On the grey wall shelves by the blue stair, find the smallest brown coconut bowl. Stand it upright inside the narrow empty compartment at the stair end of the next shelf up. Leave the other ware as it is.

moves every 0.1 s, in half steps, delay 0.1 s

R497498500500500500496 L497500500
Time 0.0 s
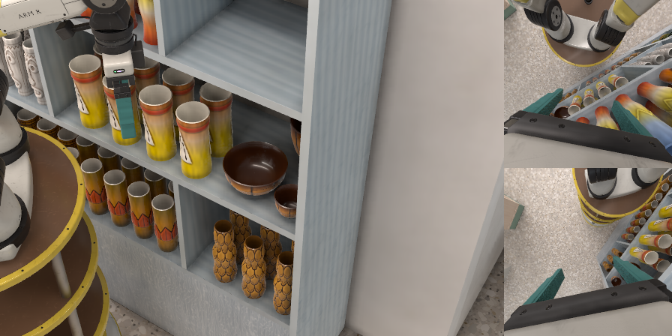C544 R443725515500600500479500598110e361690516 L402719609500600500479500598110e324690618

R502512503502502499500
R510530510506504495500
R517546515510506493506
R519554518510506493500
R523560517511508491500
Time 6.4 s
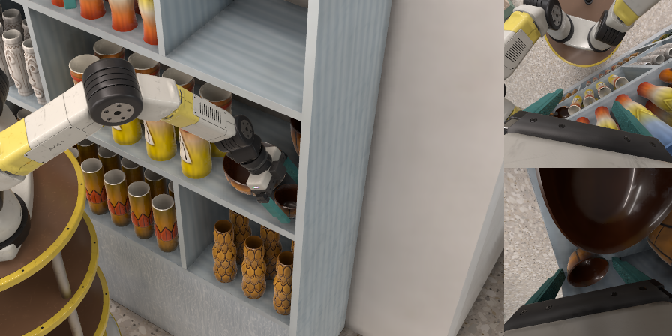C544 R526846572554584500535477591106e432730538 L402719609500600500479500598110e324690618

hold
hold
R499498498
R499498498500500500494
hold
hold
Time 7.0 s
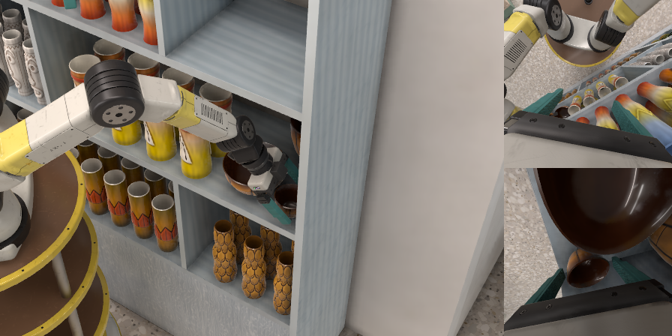C544 R526846572554584500535478591106e433731537 L402719609500600500479500598110e324690618

hold
hold
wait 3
R497498500500500500494
hold
R497498500500500500494
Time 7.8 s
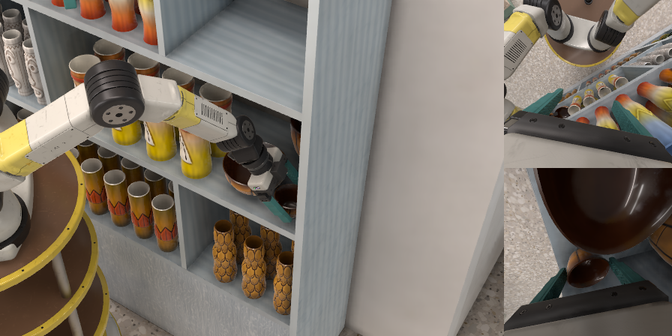C544 R526846572553585500535478591094e433731537 L402719609500600500479500598110e324690618

hold
R499500498500500500494
hold
R499500498502500499494
hold
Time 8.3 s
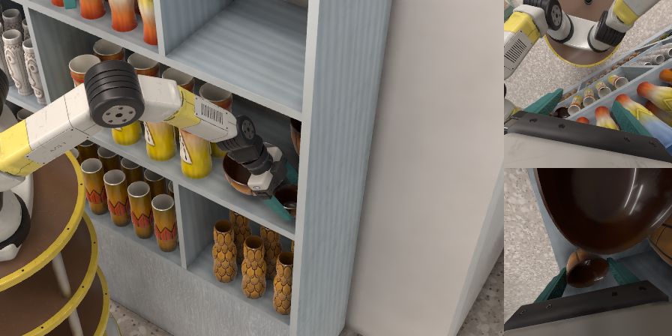C544 R526846572553585500535478591085e433731537 L402719609500600500479500598110e324690618

hold
hold
R496492498499500498500
R494486495
R491482494
R490484493
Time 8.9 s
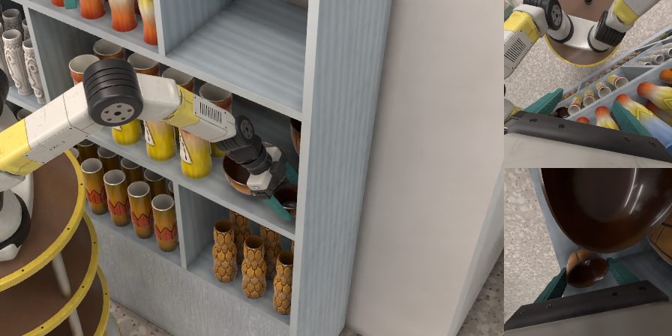C544 R526845572554584500535478591085e432730537 L402719609500600500479500598110e324690618

R488486491
R487488490
R485490487
R486492485
R490496490
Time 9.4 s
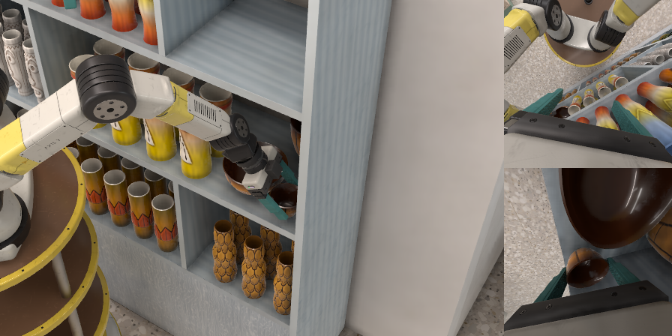C544 R523842569554584500535478591085e429725535 L402719609500600500479500598110e324690618

hold
hold
hold
R482494483
R469492466
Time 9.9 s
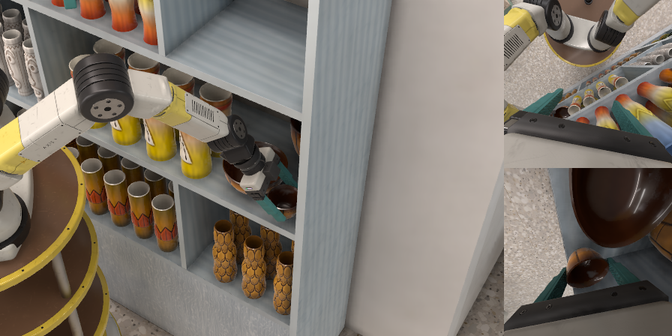C544 R521841567554584500535478591085e428724534 L402719609500600500479500598110e324690618

R464488460
R464488462
R465488464
R465486464
R464476462
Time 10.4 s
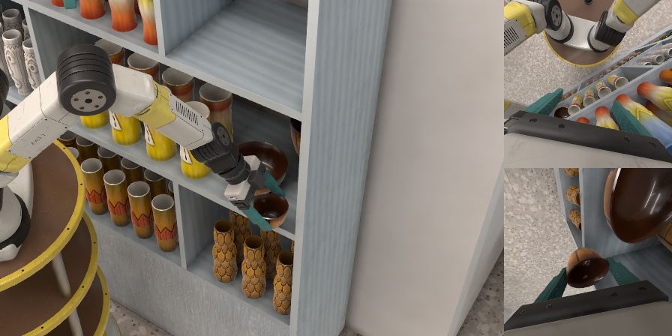C544 R513839557554584500535477591085e422718531 L402719609500600500479500598110e324690618

R461466462
R458456464
R458448464
R458438469
R462432474
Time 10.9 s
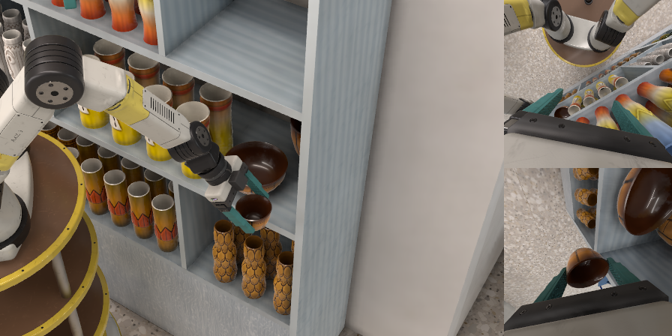C544 R501826546554584500535477591085e407706523 L402719609500600500479500598110e324690618

R468430482
R473430488
R480428493
R484428499
R487424503
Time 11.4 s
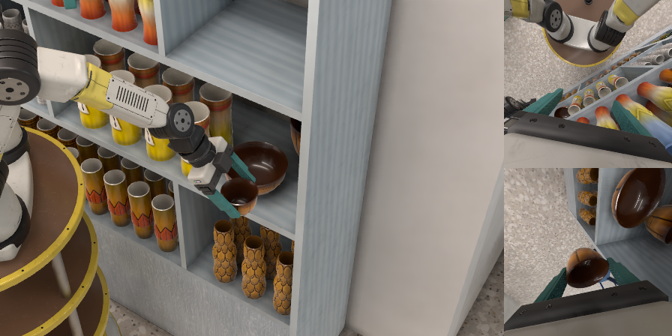C544 R495807543554584500535478591085e391698516 L402719609500600500479500598110e324690618

R487420503
R485418504
R485418504
R486418505
R490420503
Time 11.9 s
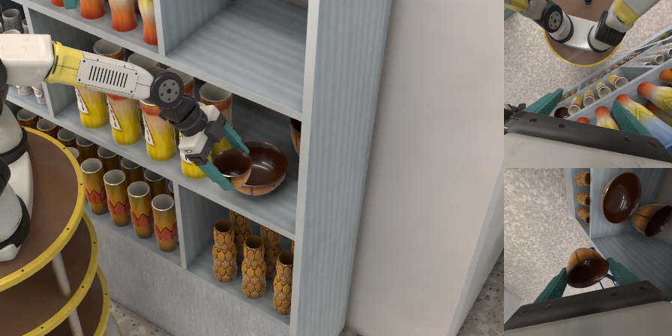C544 R491785544554584500535478591085e378694516 L402719609500600500479500598110e324690618

R488422504
R486422505
R484426505
R485430507
R490432513500498500500
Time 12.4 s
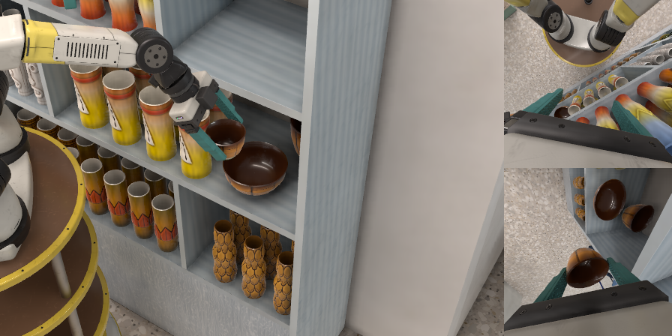C544 R488766545554584500535478591085e370692517 L402719609500600500479500598110e324690618

R493434520500496500500
R497434530500492500500
R501432537500488500500
R507438545500486500500
R512448549500484500500
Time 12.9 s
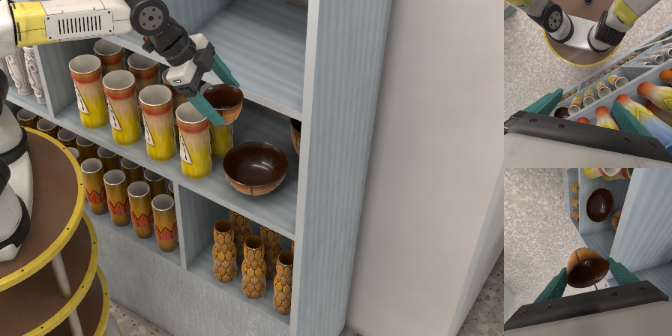C544 R488748553553584504528478593085e369691518 L402719609500600500479500598110e324690618

R515464549500484500500
R515476549502484499500
R519486551500484497500
R522494551499484498500
R525498556500482500500
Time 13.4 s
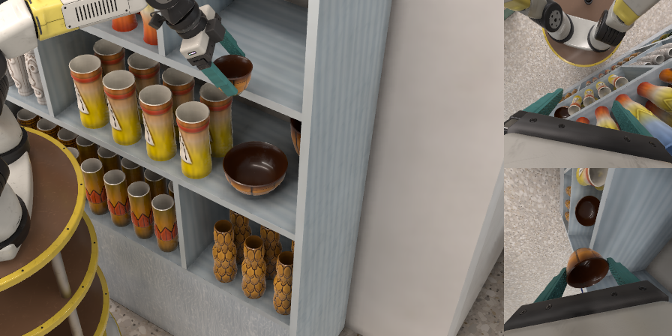C544 R493741567552584512514478597085e378693519 L402719609500600500479500598110e324690618

R529498561502480499500
R530500563502480499500
R529500561502482499500
R528500557502484499500e564530509
R526500548500486500500
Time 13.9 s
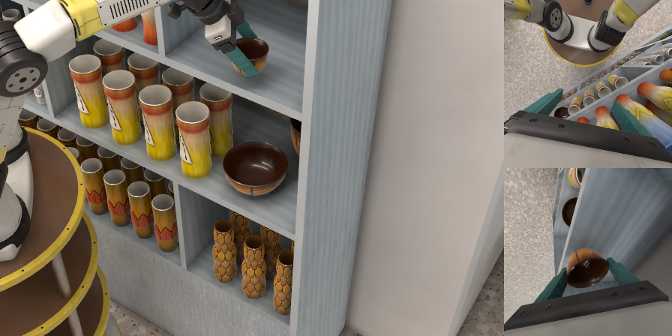C544 R501742584549585521496478597085e393698521 L402719609500600500479500598110e324690618

R523500540500490500500e553528510
R519500538502492499500
R519504531500492497500
R516508531499492498500
R513510527500494500500
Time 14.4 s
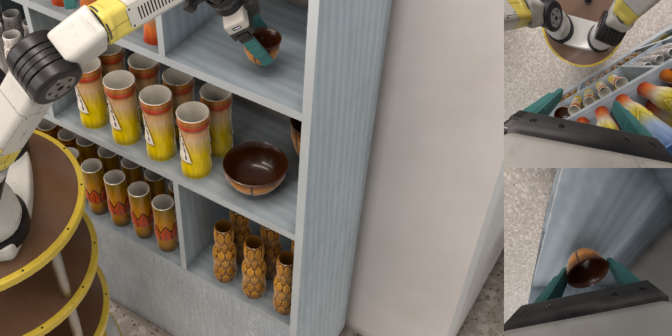C544 R508743595547585526487478597085e408706526 L402719609500600500479500598110e324690618

R511510521
R506504511
R500500503
hold
hold
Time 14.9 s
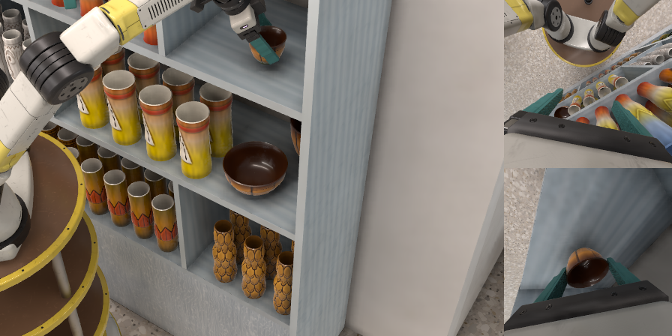C544 R510745598546585526485478596085e411708528 L402719609500600500479500598110e324690618

R497504500
R494510499
R496510498
R496508498
R497506500
R497504500
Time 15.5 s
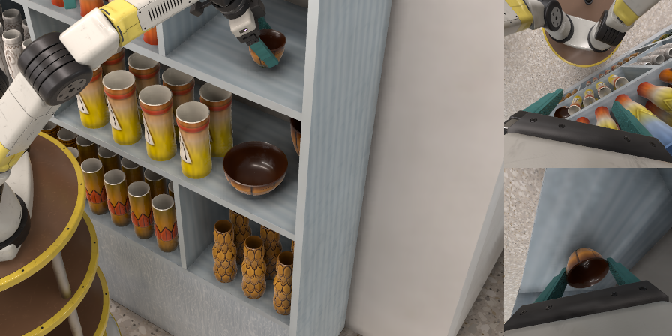C544 R510748598546585526485478596085e410708527 L402719609500600500479500598110e324690618

hold
hold
R497500500500500500521
hold
hold
hold
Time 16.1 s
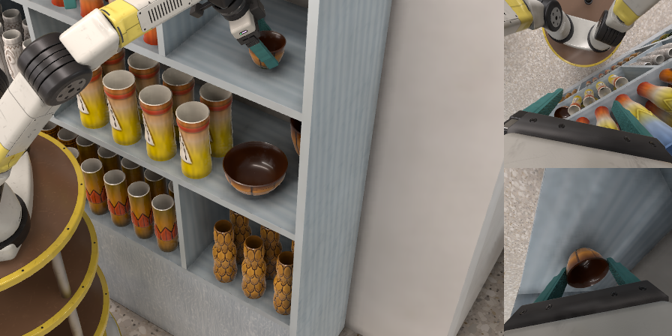C544 R510749598547584526485478596095e410708527 L402719609500600500479500598110e324690618

hold
hold
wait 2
R485492497
R472488493
R464484490
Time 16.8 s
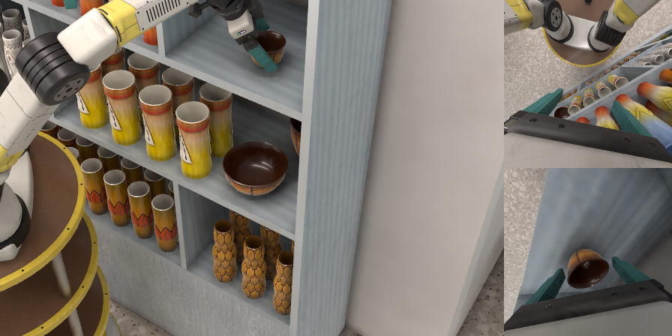C544 R507747598547584527485478596106e408706526 L402719609500600500479500598110e324690618

R462484484500502500500
R460482478500506500500
R458480474500508500500
R456480466500508500500
R457480457500512500500
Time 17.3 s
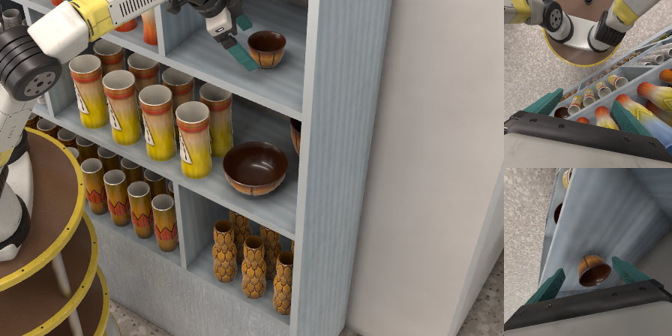C544 R497743591549584524490478597106e396700521 L402719609500600500479500598110e324690618

R460484450501514502500
R463486445500516500500
R465490441498518501500
R465492438498520501500
R469496433500520500500
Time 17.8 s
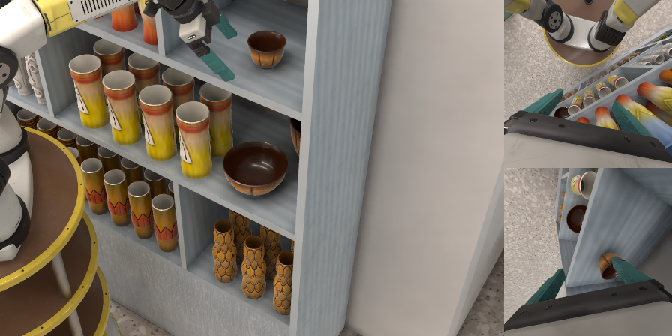C544 R488740578551584517504478597106e382694518 L402719609500600500479500598110e324690618

R469498430500520500500
R471498432498520501500
R475498434498520501500
R477500437500518500500
R478502441500516500500
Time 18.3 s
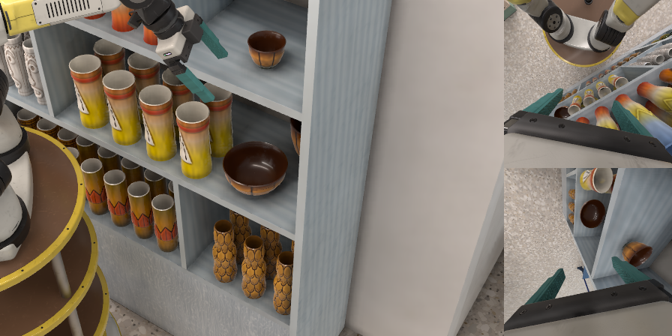C544 R482739559554584507523478595106e366690520 L402719609500600500479500598110e324690618

R481500452500514500500
R484500462498512501500
R490500477
R494498492500502500500
hold
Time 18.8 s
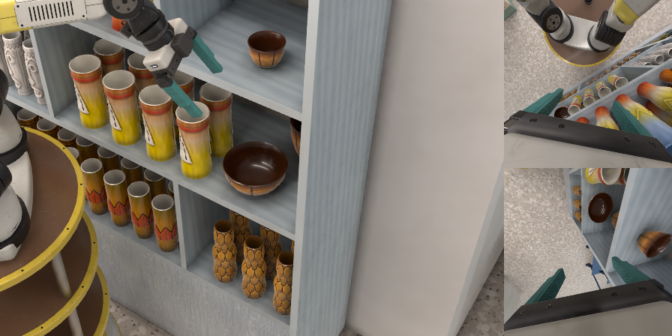C544 R478740549554584502532478592106e358689522 L402719609500600500479500598110e324690618

hold
hold
hold
R497500500
hold
